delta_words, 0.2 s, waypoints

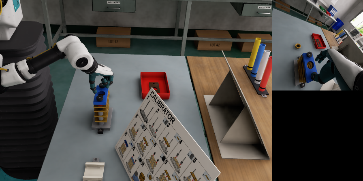R -127 692 977, 0 100 0, 67 0 75, 44, tips 15 18 124, 24 76 125, 6 76 126, -10 40 66, -21 39 60. Base. Camera 1683, 2 58 81, 100 -3 0

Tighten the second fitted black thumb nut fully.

R left 1 near 9 ccw 10 close 1t500500500i500500500m500500500r500500500l500501500 B500500500
